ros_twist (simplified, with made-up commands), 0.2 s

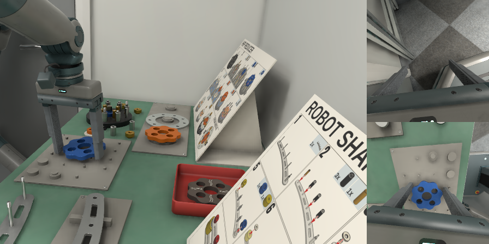R 481 -177 877, 8 9 -99, -98 21 -6, 93. L 287 191 298, 44 -10 -89, -20 -98 1, 128. Camera 728 -851 1218, -2 94 -35, 100 5 8

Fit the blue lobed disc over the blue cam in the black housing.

right_twist: {linear: {x: -0.003, y: -0.004, z: 0.059}, angular: {x: -0.08, y: 0.06, z: 0.00}}
right_gripper: {position: 0.082}
left_twist: {linear: {x: 0.000, y: 0.000, z: 0.000}, angular: {x: 0.00, y: 0.00, z: 0.00}}
left_gripper: {position: 0.128}
